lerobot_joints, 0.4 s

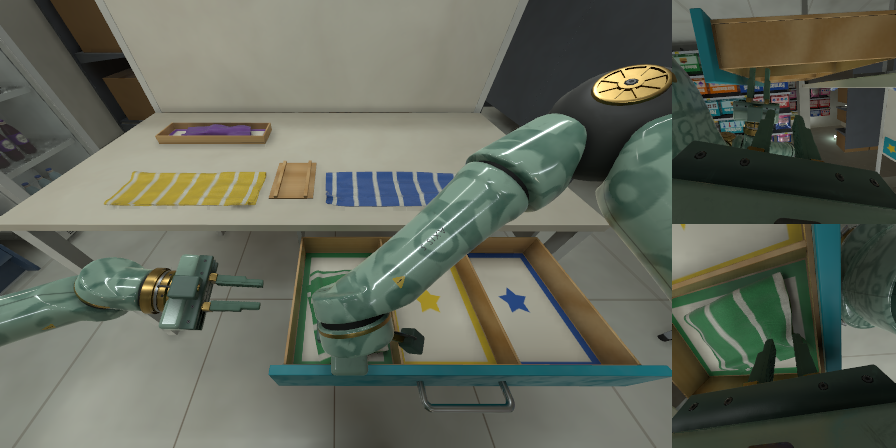R joints 124 5 -120 128 -126 75 14, 374 -18 746, 18 0 -98, -98 0 -18, 25. L joints 66 76 -76 125 -34 39 -127, 418 139 829, 7 -97 -23, 96 0 29, 26. Torso joints 159. Base. Head 0 46. Camera 234 0 1190, 70 0 -72, 0 -100 0
{"right_j1.pos": 123.6, "right_j2.pos": 4.6, "right_j3.pos": -119.7, "right_j4.pos": 128.2, "right_j5.pos": -126.0, "right_j6.pos": 75.4, "right_j7.pos": 14.5, "right_grip.pos": 23, "left_j1.pos": 65.7, "left_j2.pos": 75.7, "left_j3.pos": -76.1, "left_j4.pos": 124.6, "left_j5.pos": -34.0, "left_j6.pos": 39.3, "left_j7.pos": -127.2, "left_grip.pos": 23, "t1.pos": 158.9, "forward.pos": 0.0, "left.pos": 0.0, "turn_left.pos": 0.0, "pan.pos": 0.0, "tilt.pos": 45.7}

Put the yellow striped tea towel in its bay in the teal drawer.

{"right_j1.pos": 130.0, "right_j2.pos": 10.6, "right_j3.pos": -114.7, "right_j4.pos": 129.8, "right_j5.pos": -115.5, "right_j6.pos": 76.6, "right_j7.pos": 3.7, "right_grip.pos": 24, "left_j1.pos": 65.7, "left_j2.pos": 75.7, "left_j3.pos": -76.1, "left_j4.pos": 124.6, "left_j5.pos": -34.0, "left_j6.pos": 39.3, "left_j7.pos": -127.2, "left_grip.pos": 23, "t1.pos": 158.9, "forward.pos": 0.0, "left.pos": 0.2, "turn_left.pos": 0.0, "pan.pos": 0.0, "tilt.pos": 45.7}
